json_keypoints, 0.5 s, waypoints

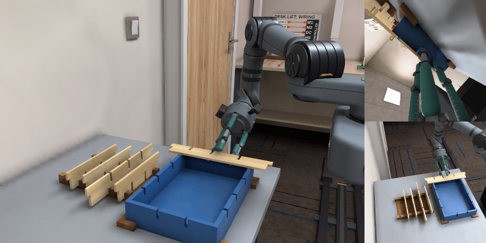R 427 -12 61, 0 94 -34, 0 -34 -94, 45. Base. Camera 172 799 447, 40 -86 -32, -90 -43 0
{"arm": {"points": [427.9, -125.1, 101.3, 427.4, -1.2, 91.2, 427.6, -23.3, 29.9]}, "base": [0.0, 0.0, 0.000]}

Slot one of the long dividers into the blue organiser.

{"arm": {"points": [428.2, -125.4, 101.5, 427.7, -5.9, 79.1, 427.7, -19.2, 42.2]}, "base": [0.0, -0.1, 0.000]}
